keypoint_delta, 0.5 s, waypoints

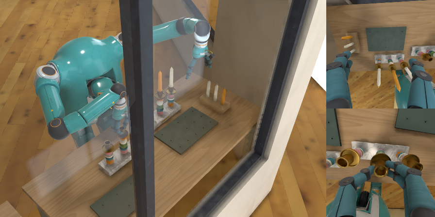R -190 1227 1223, 0 100 -1, -56 -1 -83, 21, tips 0 -20 145, 12 18 146, -12 18 147. L 184 1037 1447, 0 100 0, -74 0 -67, 126, tips 0 75 145, 12 -74 147, -12 -74 147. Base. Camera 1432, 1 67 75, 100 -1 0

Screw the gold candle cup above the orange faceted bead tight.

R500500500507501511492500489t500494500i500506500m500508500 B500500500
